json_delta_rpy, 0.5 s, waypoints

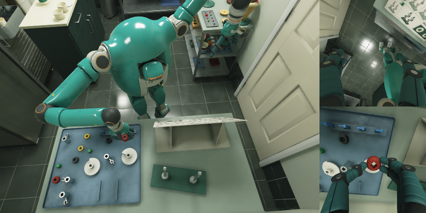R 340 -318 135, 0 0 -100, 35 94 0, 27, tips 0 -21 145, 12 23 146, -12 23 146. L 300 321 360, 0 0 -100, 0 -100 0, 126, tips 0 75 145, 12 -74 147, -12 -74 147. Base. Camera 703 -310 939, -44 26 -86, 55 84 -3

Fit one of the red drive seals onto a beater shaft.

{"right": {"position": {"x": 62.0, "y": -0.8, "z": 76.5}, "rotation": {"roll": 0.0, "pitch": 0.3, "yaw": 12.6}, "grip": 0.10, "thumb": {"thumb_x": 0.0, "thumb_y": 11.4, "thumb_z": -3.9}, "index": {"index_x": 0.0, "index_y": -8.8, "index_z": -2.8}, "middle": {"middle_x": 0.0, "middle_y": -8.9, "middle_z": -2.6}}, "left": {"position": {"x": -0.1, "y": 0.0, "z": 0.1}}}
